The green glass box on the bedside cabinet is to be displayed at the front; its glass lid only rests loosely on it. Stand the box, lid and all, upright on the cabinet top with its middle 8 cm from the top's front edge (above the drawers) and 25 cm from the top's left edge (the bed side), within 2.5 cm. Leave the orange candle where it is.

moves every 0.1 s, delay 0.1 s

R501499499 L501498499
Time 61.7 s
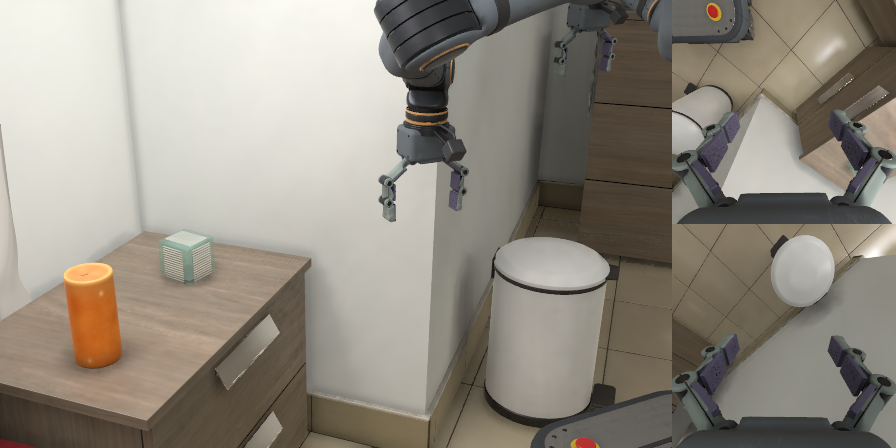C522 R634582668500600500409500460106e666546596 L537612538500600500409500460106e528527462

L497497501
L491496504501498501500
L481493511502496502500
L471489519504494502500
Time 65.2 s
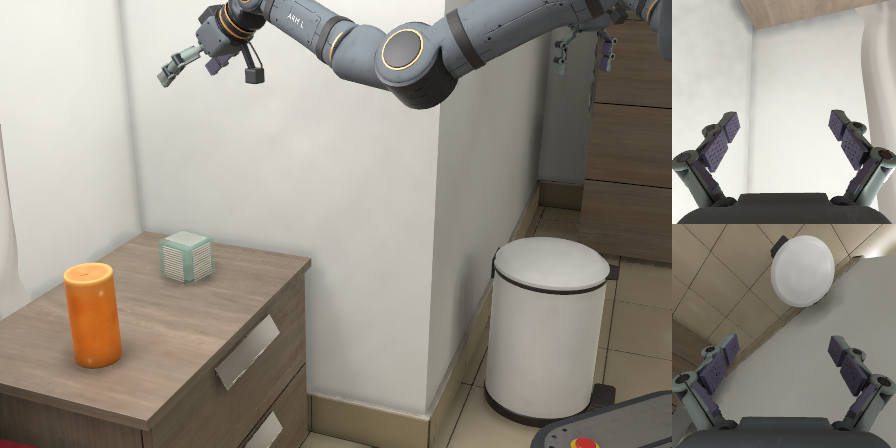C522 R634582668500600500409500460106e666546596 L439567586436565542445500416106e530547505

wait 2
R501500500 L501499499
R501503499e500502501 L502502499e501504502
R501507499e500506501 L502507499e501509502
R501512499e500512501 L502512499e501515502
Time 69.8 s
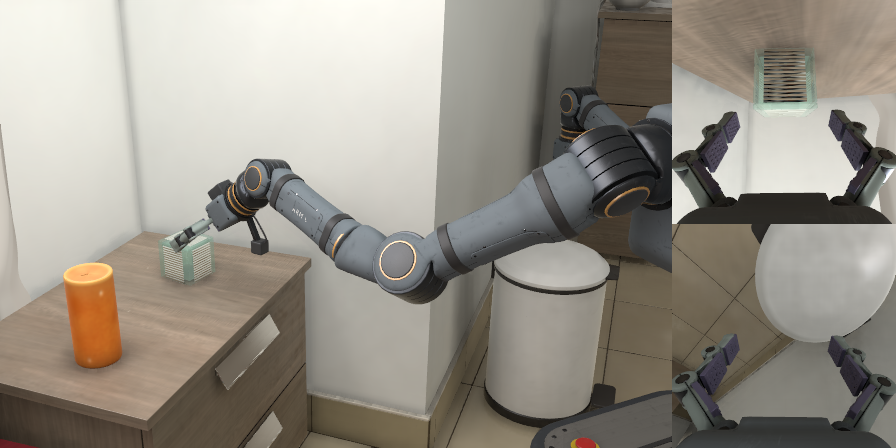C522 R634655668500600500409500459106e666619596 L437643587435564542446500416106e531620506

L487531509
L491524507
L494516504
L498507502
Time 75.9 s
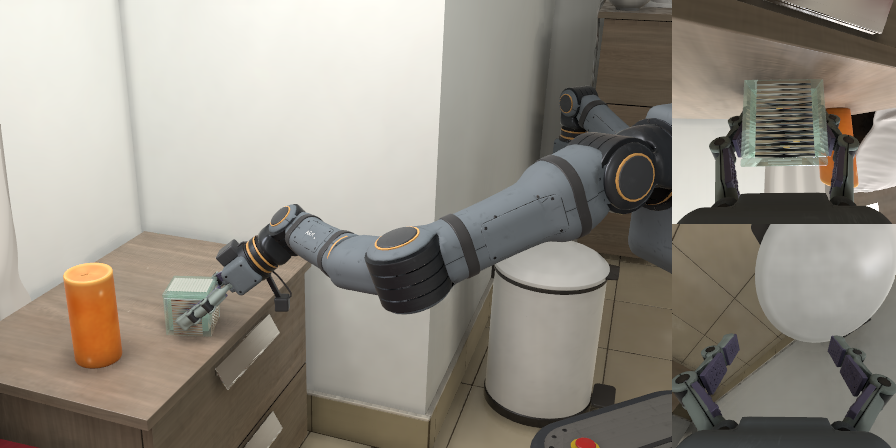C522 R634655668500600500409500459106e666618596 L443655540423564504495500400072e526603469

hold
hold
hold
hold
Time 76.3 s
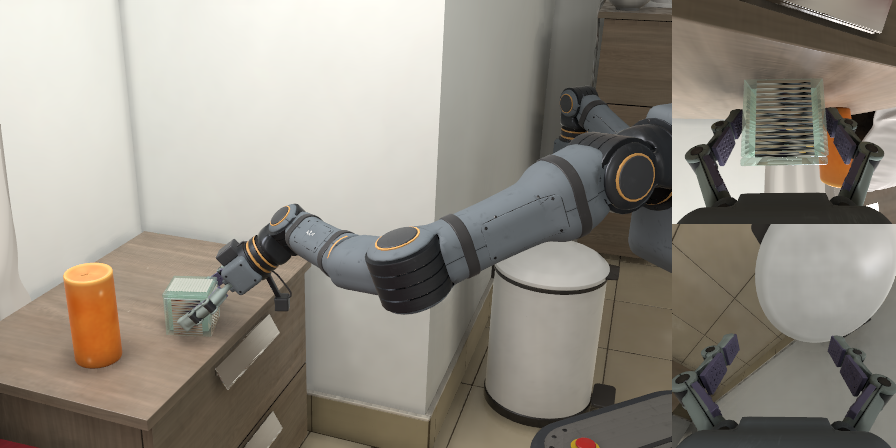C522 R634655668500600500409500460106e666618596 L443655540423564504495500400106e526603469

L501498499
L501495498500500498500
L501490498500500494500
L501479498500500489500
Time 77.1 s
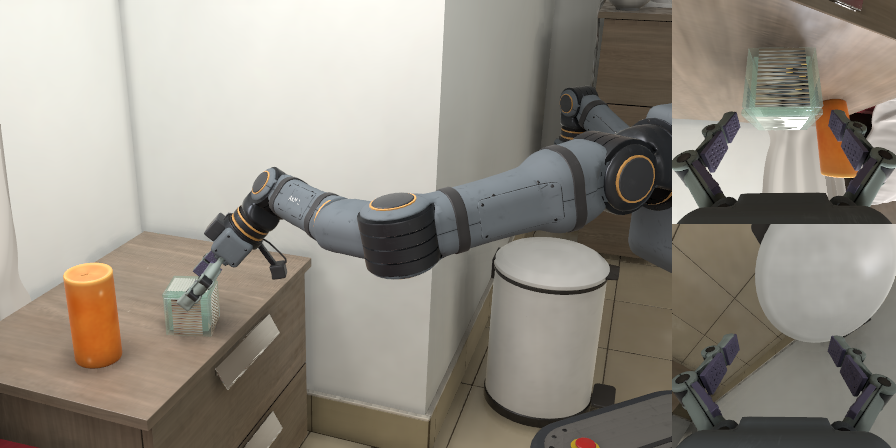C522 R634655668500600500409500459106e666618596 L443644540437577503495500400106e523592470

L504465498499500478500
L505469500499501479500
L505473500499501481500
L505480501499500485500
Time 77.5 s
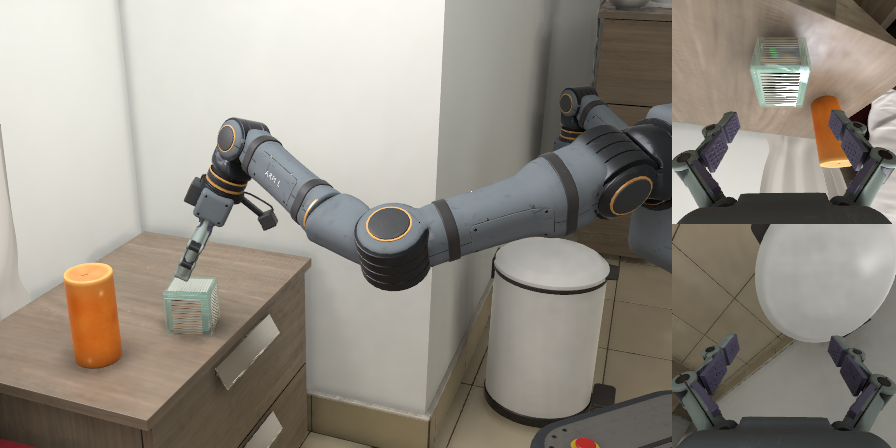C522 R634655668500600500409500459106e666618596 L444632539459591503495501400106e522600480

L504486501499500490500
hold
hold
L502499500499500500500
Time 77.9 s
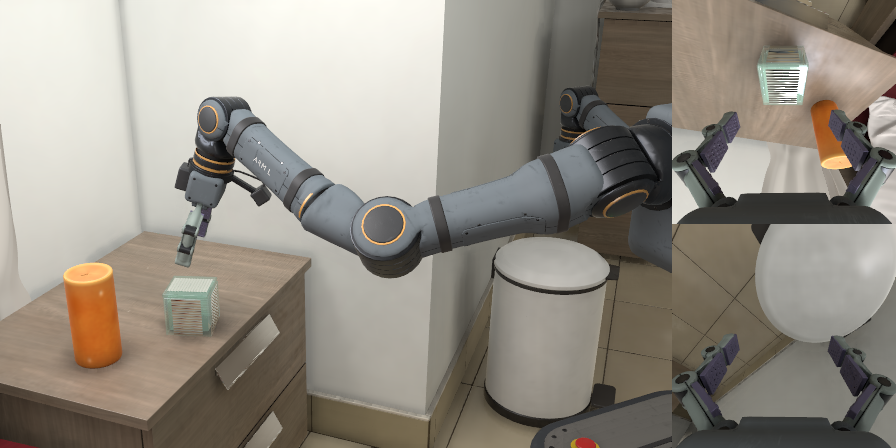C522 R634655668500600500409500460106e666619596 L444628540470595502495501400106e521602491

hold
hold
hold
hold
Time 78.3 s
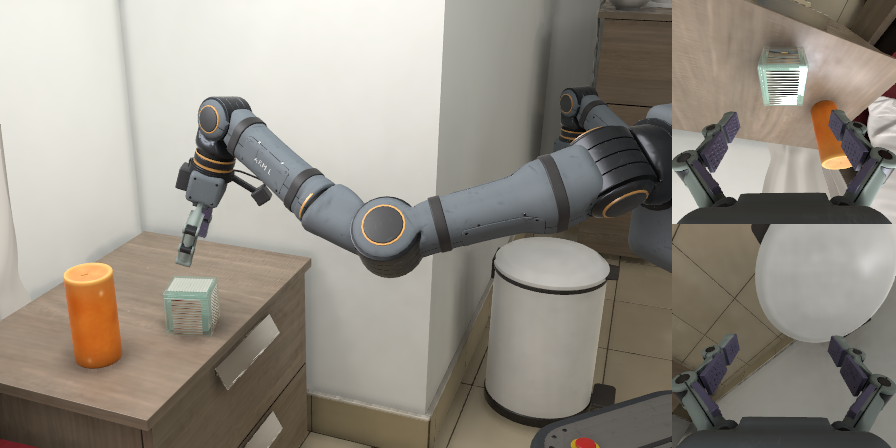C522 R634655668500600500409500460106e666619596 L445628540470596502495500400106e521602492

L501498499
hold
hold
hold
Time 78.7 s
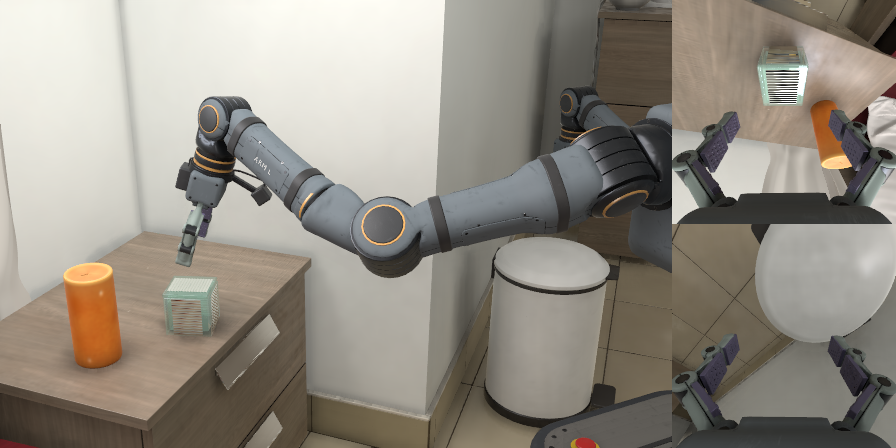C522 R634655668500600500409500459106e666618596 L445628540470595502495500400106e521602492

hold
hold
hold
hold
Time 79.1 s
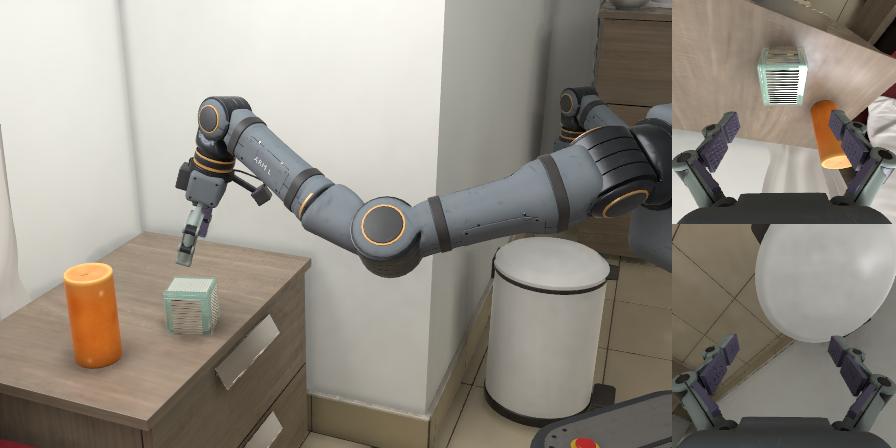C522 R634655668500600500409500459106e666618596 L445628540470595502495500400106e521602492

done
